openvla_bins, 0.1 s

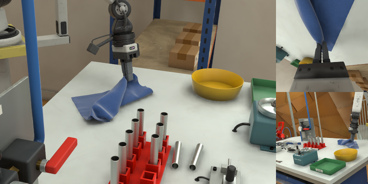R -28 -45 1044, 12 96 25, -63 -12 77, 3. Camera 1374, 4 -90 -43

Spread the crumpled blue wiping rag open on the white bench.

125 132 133 127 128 127 10
